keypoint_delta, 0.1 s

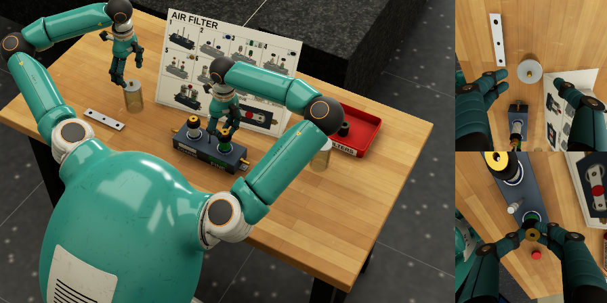R -9 1373 1215, 0 100 0, 76 0 65, 13, tips 0 -16 144, 12 13 145, -12 15 146. L -291 1350 1430, 1 100 0, 50 0 86, 74, tips 0 46 146, 12 -45 146, -12 -45 146. Base. Camera 2337, 0 77 64, 100 0 0

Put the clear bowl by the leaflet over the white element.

R499499501506500517495500482t500517492i500488495m500486494 L500500500502499504497500496t500500500i500499500m500500500 B500500500
